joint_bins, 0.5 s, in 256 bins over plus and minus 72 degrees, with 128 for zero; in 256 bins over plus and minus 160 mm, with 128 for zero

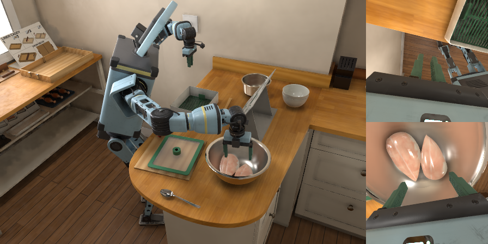R joints 131 67 -110 72 93 -88 -65, 518 -576 129, 6 -8 -100, 93 -37 8, 98. L joints 130 60 -89 128 -71 98 40, 359 252 190, 0 1 -100, -50 -86 0, 18. Torso joints 455. Base. Camera 275 -1629 1107, 0 81 -59, 100 -5 -6

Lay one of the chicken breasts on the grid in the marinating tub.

121 127 125 134 114 139 107 227 128 128 128 128 128 128 128 43 128 128 128 128
